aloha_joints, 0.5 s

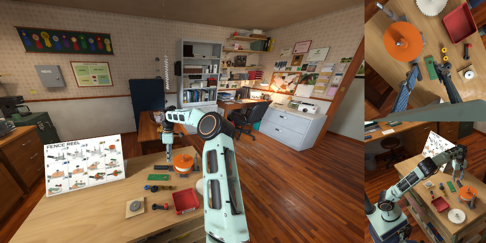R joints 34 48 48 71 -35 76 -53, 620 -83 172, 0 0 -100, -91 41 0, 52. Torso joints 330. Camera 5 98 683, 84 -37 -39, -40 -92 0
[0.601, 0.836, 0.845, 1.231, -0.604, 1.326, -0.932, 0.38, 0.330]

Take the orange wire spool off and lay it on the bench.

[0.646, 0.940, 0.806, 1.011, -0.631, 1.408, -1.121, 0.38, 0.330]
